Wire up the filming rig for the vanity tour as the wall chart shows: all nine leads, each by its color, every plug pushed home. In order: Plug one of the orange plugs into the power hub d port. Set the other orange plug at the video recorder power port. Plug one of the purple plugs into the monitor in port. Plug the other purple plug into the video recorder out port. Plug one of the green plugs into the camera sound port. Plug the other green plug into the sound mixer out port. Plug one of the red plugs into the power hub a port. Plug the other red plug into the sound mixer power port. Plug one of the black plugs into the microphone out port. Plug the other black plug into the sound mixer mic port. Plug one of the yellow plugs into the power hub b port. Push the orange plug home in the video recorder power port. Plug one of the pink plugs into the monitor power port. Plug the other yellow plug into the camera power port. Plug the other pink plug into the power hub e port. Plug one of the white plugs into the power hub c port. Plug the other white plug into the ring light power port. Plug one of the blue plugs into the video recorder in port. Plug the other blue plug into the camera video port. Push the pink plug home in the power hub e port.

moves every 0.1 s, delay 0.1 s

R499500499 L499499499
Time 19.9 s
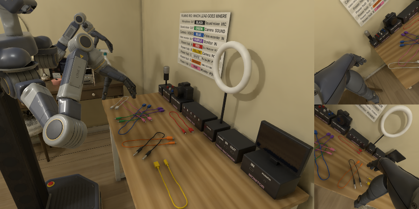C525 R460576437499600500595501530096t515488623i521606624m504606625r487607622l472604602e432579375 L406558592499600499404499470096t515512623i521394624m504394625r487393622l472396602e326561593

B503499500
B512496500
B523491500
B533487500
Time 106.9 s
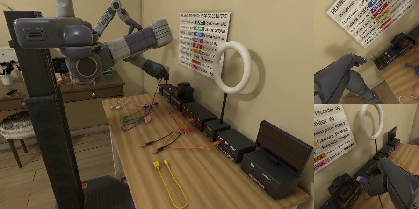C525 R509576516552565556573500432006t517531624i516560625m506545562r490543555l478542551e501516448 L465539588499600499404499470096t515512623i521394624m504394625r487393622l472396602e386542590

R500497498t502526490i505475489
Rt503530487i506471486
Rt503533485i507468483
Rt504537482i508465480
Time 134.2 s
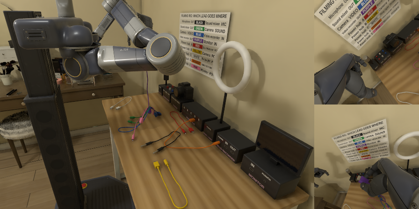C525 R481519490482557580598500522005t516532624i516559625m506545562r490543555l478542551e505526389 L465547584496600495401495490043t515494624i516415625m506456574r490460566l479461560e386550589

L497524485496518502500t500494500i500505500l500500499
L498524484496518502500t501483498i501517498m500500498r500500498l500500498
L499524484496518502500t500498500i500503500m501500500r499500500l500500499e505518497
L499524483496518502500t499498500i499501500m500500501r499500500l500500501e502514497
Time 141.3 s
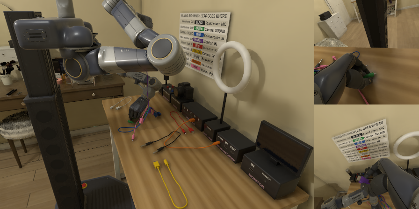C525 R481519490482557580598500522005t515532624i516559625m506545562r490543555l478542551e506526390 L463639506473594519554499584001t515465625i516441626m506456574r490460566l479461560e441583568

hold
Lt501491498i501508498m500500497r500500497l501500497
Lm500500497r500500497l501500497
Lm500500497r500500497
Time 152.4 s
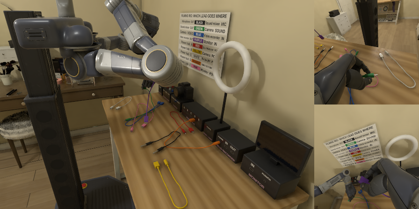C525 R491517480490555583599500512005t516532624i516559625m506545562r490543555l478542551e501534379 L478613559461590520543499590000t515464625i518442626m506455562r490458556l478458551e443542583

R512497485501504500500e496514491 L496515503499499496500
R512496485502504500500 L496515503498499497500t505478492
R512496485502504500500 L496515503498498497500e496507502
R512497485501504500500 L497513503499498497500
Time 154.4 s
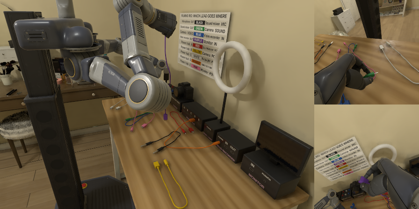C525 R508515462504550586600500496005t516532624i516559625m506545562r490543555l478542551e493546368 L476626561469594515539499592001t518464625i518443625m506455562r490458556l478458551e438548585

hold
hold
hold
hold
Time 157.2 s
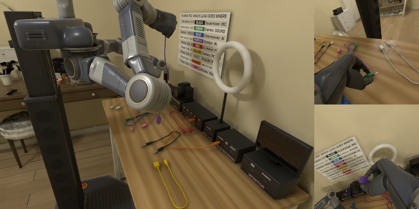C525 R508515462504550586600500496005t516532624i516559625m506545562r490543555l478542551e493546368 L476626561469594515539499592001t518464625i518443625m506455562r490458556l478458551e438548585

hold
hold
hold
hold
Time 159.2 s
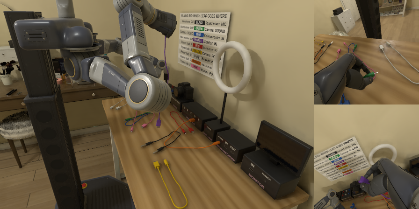C525 R508515462504550586600500496005t516532624i516559625m506545562r490543555l478542551e493546368 L476626561469594515539499592001t518464625i518443625m506455562r490458556l478458551e438548585

hold
hold
hold
hold
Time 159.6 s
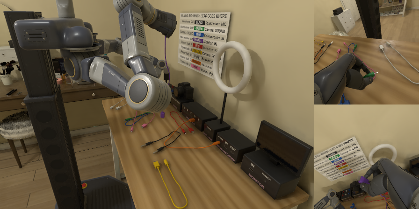C525 R508515462504550586600500496005t516532624i516559625m506545562r490543555l478542551e493546368 L476626561469594515539499592001t518464625i518443625m506455562r490458556l478458551e438548585

hold
hold
hold
hold
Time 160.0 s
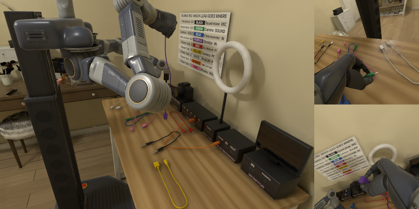C525 R508515462504550586600500496005t516532624i516559625m506545562r490543555l478542551e493546368 L476626561469594515539499592001t518464625i518443625m506455562r490458556l478458551e438548585

hold
hold
hold
Lt502477491i501521491
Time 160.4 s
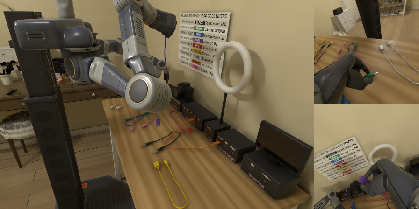C525 R508515462504550586600500496005t516532624i516559625m506545562r490543555l478542551e493546368 L476626561469594515539499592001t518464625i518443625m506455562r490458556l478458551e438548585

hold
hold
Lt504477491i495523489
Lt508478491i494523488
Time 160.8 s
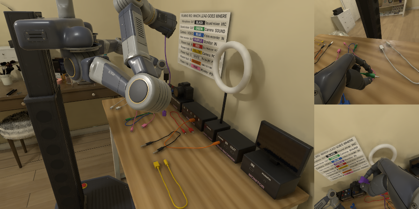C525 R508515462504550586600500496005t516532624i516559625m506545562r490543555l478542551e493546368 L476626561469594515539499592000t514463624i527444625m506455562r490458556l478458551e438548585

Rt503537482i508463478
Lt511478491i501521490
Lt506477491i503519492
Lt501477491
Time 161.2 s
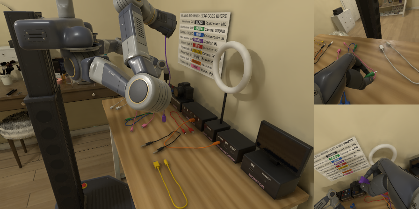C525 R508515462504550586600500496005t515532624i516559625m506545562r490543555l478542551e493546368 L476626561469594515539499592000t522464625i516444625m506455562r490458556l478458551e438548585

hold
Lt497478491
hold
hold
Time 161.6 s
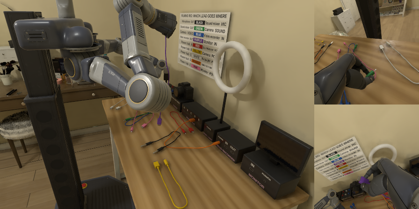C525 R508515462504550586600500496005t515532624i516559625m506545562r490543555l478542551e493546368 L476626561469594515539499592000t523464625i516443625m506455562r490458556l478458551e438548585

Lt497478491i504521491
hold
Rt506537482 Lt496479492
hold
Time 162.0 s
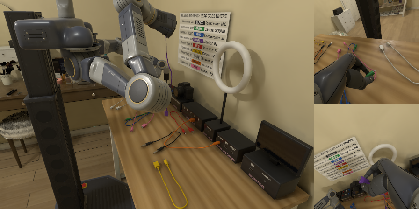C525 R508515462504550586600500496005t514532624i516559625m506545562r490543555l478542551e493546368 L476626561469594515539499592000t522463624i516442625m506455562r490458556l478458551e438548585

hold
hold
hold
hold
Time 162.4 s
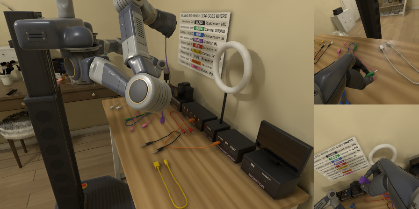C525 R508515462504550586600500496005t515532624i516559625m506545562r490543555l478542551e493546368 L476626561469594515539499592000t519464625i516442625m506455562r490458556l478458551e438548585

Lt497478492
hold
hold
hold
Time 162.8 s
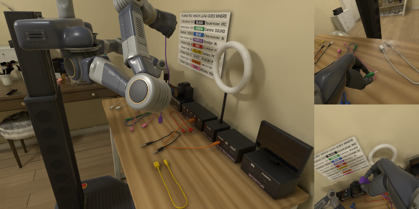C525 R508515462504550586600500496005t515532624i516559625m506545562r490543555l478542551e493546368 L476626561469594515539499592000t517464625i516442625m506455562r490458556l478458551e438548585

hold
hold
hold
hold
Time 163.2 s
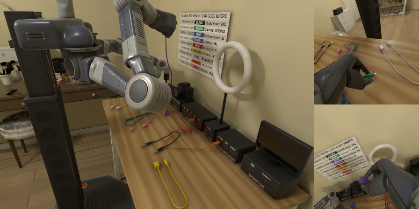C525 R508515462504550586600500496005t515532624i516559625m506545562r490543555l478542551e493546368 L476626561469594515539499592000t515464625i516442625m506455562r490458556l478458551e438548585

hold
Lt502477491
hold
hold
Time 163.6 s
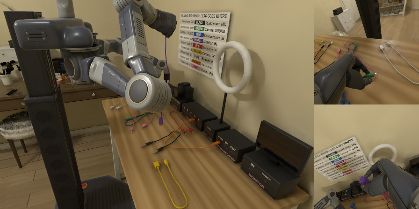C525 R508515462504550586600500496005t515532624i516559625m506545562r490543555l478542551e493546368 L476626561469594515539499592000t515464625i516442625m506455562r490458556l478458551e438548585

hold
hold
hold
Rt506538481
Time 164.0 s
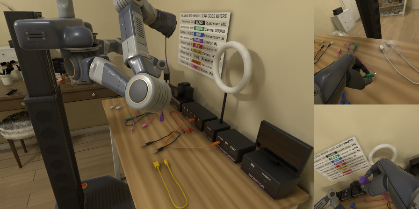C525 R508515462504550586600500496005t515532624i516559625m506545562r490543555l478542551e493546368 L476626561469594515539499592000t515464625i516442625m506455562r490458556l478458551e438548585

hold
hold
hold
hold
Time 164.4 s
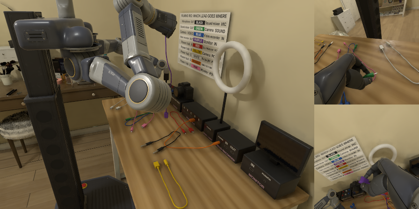C525 R508515462504550586600500496005t515532624i516559625m506545562r490543555l478542551e493546368 L476626561469594515539499592000t515464625i516442625m506455562r490458556l478458551e438548585

hold
hold
hold
hold
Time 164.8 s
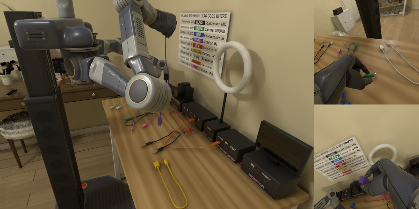C525 R508515462504550586600500496005t515532624i516559625m506545562r490543555l478542551e493546368 L476626561469594515539499592000t515464625i516442625m506455562r490458556l478458551e438548585

hold
hold
hold
hold
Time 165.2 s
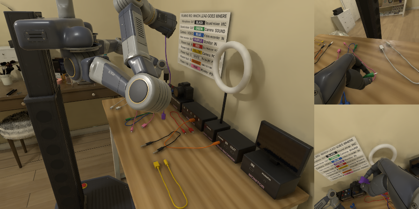C525 R508515462504550586600500496005t515532624i516559625m506545562r490543555l478542551e493546368 L476626561469594515539499592000t515464625i516442625m506455562r490458556l478458551e438548585

hold
hold
hold
hold
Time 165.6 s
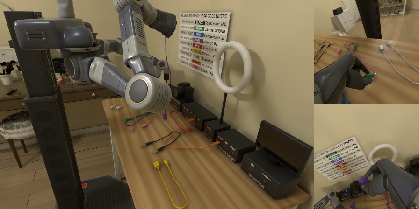C525 R508515462504550586600500496005t515532624i516559625m506545562r490543555l478542551e493546368 L476626561469594515539499592000t515464625i516442625m506455562r490458556l478458551e438548585

Rt507538481
hold
hold
hold
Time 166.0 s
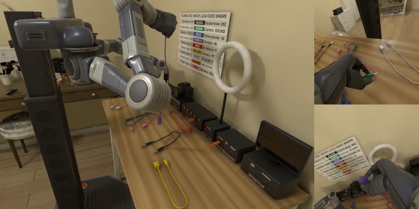C525 R508515462504550586600500496005t517532624i516559625m506545562r490543555l478542551e493546368 L476626561469594515539499592000t515464625i516442625m506455562r490458556l478458551e438548585

hold
hold
hold
hold
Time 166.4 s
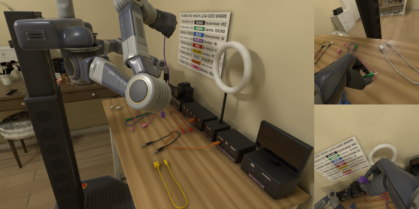C525 R508515462504550586600500496005t518532624i516559625m506545562r490543555l478542551e493546368 L476626561469594515539499592000t515464625i516442625m506455562r490458556l478458551e438548585

Rt503537481
hold
hold
hold
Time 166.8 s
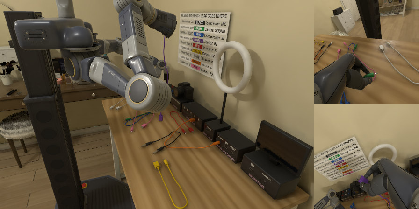C525 R508515462504550586600500496005t518532624i516559625m506545562r490543555l478542551e493546368 L476626561469594515539499592000t515464625i516442625m506455562r490458556l478458551e438548585

hold
hold
Lt503477490
hold
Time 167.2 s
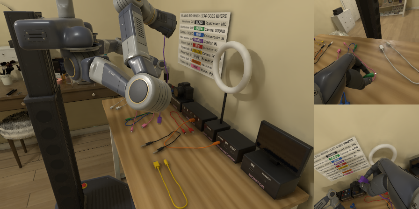C525 R508515462504550586600500496005t518532624i516559625m506545562r490543555l478542551e493546368 L476626561469594515539499592000t515464625i516442625m506455562r490458556l478458551e438548585

Rt502537482
hold
hold
hold
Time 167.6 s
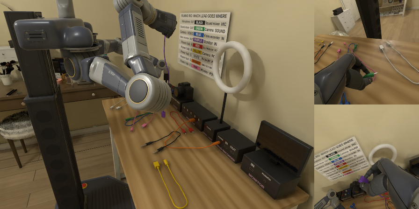C525 R508515462504550586600500496005t518532624i516559625m506545562r490543555l478542551e493546368 L476626561469594515539499592000t516464624i516442625m506455562r490458556l478458551e438548585

hold
hold
hold
hold
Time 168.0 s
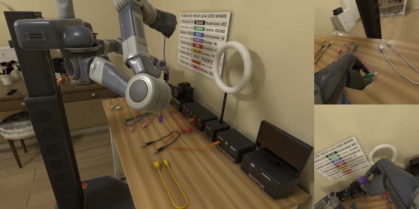C525 R508515462504550586600500496005t518532624i516559625m506545562r490543555l478542551e493546368 L476626561469594515539499592000t516464624i516442625m506455562r490458556l478458551e438548585

hold
hold
hold
Rt501537482
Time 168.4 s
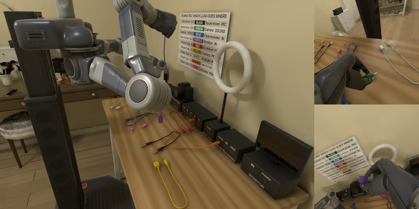C525 R508515462504550586600500496005t518532624i516559625m506545562r490543555l478542551e493546368 L476626561469594515539499592000t516464624i516442625m506455562r490458556l478458551e438548585

hold
hold
hold
hold
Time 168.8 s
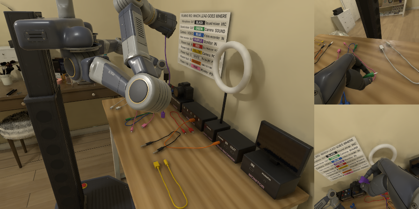C525 R508515462504550586600500496005t515532624i516559625m506545562r490543555l478542551e493546368 L476626561469594515539499592000t516464624i516442625m506455562r490458556l478458551e438548585

hold
hold
Rt507537482
hold
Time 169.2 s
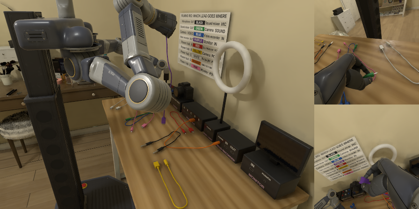C525 R508515462504550586600500496005t512533624i516559625m506545562r490543555l478542551e493546368 L476626561469594515539499592000t516464624i516442625m506455562r490458556l478458551e438548585

hold
hold
hold
hold
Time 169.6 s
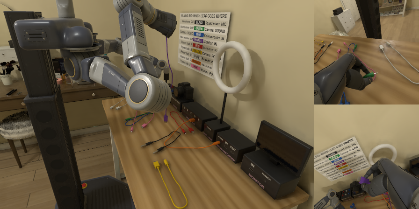C525 R508515462504550586600500496005t513532624i516559625m506545562r490543555l478542551e493546368 L476626561469594515539499592000t516464624i516442625m506455562r490458556l478458551e438548585

hold
hold
hold
hold
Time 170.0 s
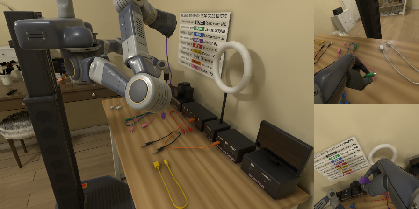C525 R508515462504550586600500496005t513532624i516559625m506545562r490543555l478542551e493546368 L476626561469594515539499592000t516464624i516442625m506455562r490458556l478458551e438548585

Rt508537482
hold
hold
hold
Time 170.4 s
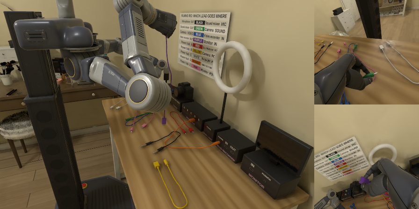C525 R508515462504550586600500496005t514532624i516559625m506545562r490543555l478542551e493546368 L476626561469594515539499592000t516464624i516442625m506455562r490458556l478458551e438548585

hold
hold
hold
hold
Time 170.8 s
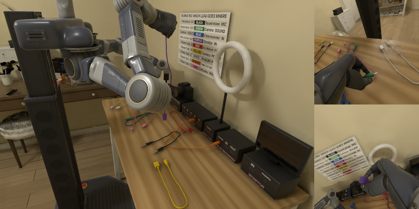C525 R508515462504550586600500496005t515532624i516559625m506545562r490543555l478542551e493546368 L476626561469594515539499592000t516464624i516442625m506455562r490458556l478458551e438548585

hold
hold
hold
hold
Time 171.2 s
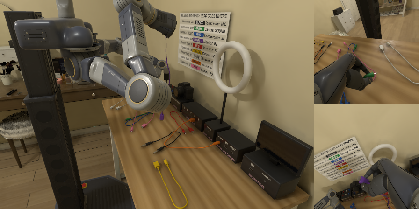C525 R508515462504550586600500496005t515532624i516559625m506545562r490543555l478542551e493546368 L476626561469594515539499592000t516464624i516442625m506455562r490458556l478458551e438548585

R500499497
R502499495t508537481i508463478
R504500493
R506500491
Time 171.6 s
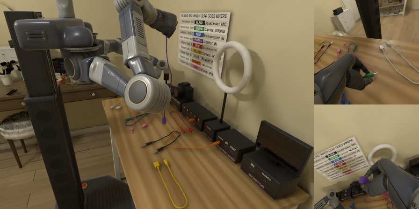C525 R509515461504550586600500496005t517532624i516559625m506545562r490543555l478542551e492548367 L476626561469594515539499592000t516464624i516442625m506455562r490458556l478458551e438548585

R507499488499501500500
R509499485t501537482
R512499481499500500500
R514499478498500500500
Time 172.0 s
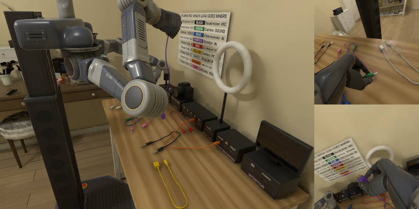C525 R513515455504551586600500495005t521533624i516559625m506545562r490543555l478542551e489551365 L476626561469594515539499592000t516464624i516442625m506455562r490458556l478458551e438548585

R516499474498501500500
R518500469498501500500
R521501465498501500500
R523502461498501500500t499536482
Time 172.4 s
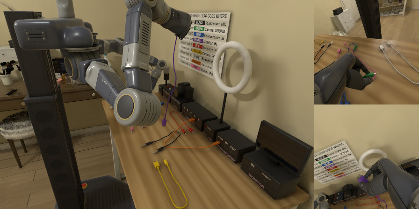C525 R521515442505554584600500494005t521533624i516559625m506545562r490543555l478542551e484556361 L476626561469594515539499592000t516464624i516442625m506455562r490458556l478458551e438548585

R523502456498501500500
R522502454497501500500e489508496
R520503452497501500500
R519505451497501500500
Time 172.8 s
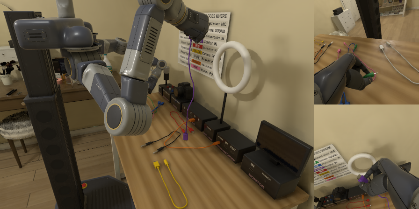C525 R532516423505557582600500493005t520533624i516559625m506545562r490543555l478542551e479559359 L476625561469594515539499592000t516464624i516442625m506455562r490458556l478458551e438547585

R519507452497499500500
R519508454497498500500t498536482
R519509456497499500500
R517511457497499500500 L499499500
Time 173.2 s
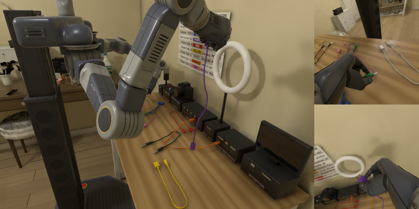C525 R541520401504560580600500495005t518533624i516559625m506545562r490543555l478542551e475558356 L476626561469594515539499592000t516464624i516442625m506455562r490458556l478458551e438547585

R515512461498499500500
R513512465498499499500e501497500
R509511471498499499500t506536482i508462477
R507510476498499500500
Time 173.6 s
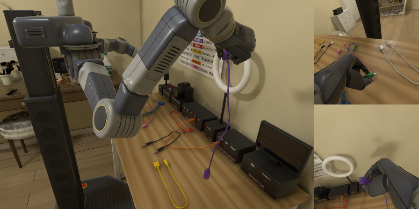C525 R547526384502562578600500497004t510533623i516559625m506545562r490543555l478542551e475557355 L476625561469594515539498592000t516464624i516442625m506455562r490458556l478458551e438547585

R505508479498499500500t511536483
R504506483
R503505487499500500500
R502503490 Lt502478491
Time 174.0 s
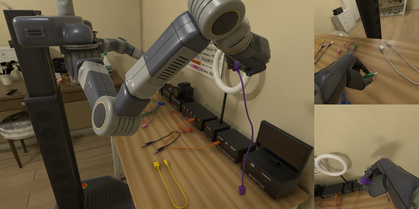C525 R550530375501564577600500499004t510533623i517559625m506545562r490543555l478542551e474555355 L476626561469594515539499592000t516464624i516442625m506455562r490458556l478458551e438547585

R501502493t512536483
R500501495499500500500
R499500497
hold
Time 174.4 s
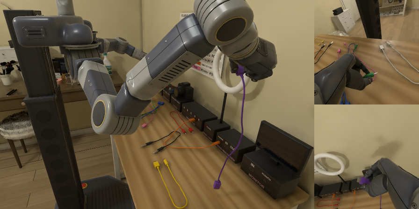C525 R551531372501565576600500499005t513532624i517559625m506545562r490543555l478542551e474554354 L476626561469594515539499592000t516464624i516442625m506455562r490458556l478458551e438547585

Rt508537482i508463478
hold
hold
hold
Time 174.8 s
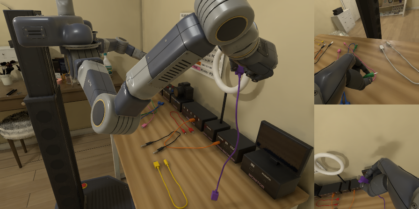C525 R551531372501565576600500499005t518532624i516559625m506545562r490543555l478542551e474554354 L476626561469594515539499592000t516464624i516442625m506455562r490458556l478458551e438547585

R499499501
Rt502537482
hold
hold
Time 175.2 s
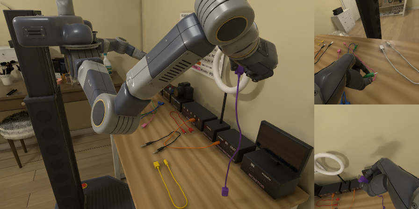C525 R551531372501565576600500499005t519532624i516559625m506545562r490543555l478542551e474554354 L476626561469594515539499592000t516464624i516442625m506455562r490458556l478458551e438547585

hold
hold
hold
hold
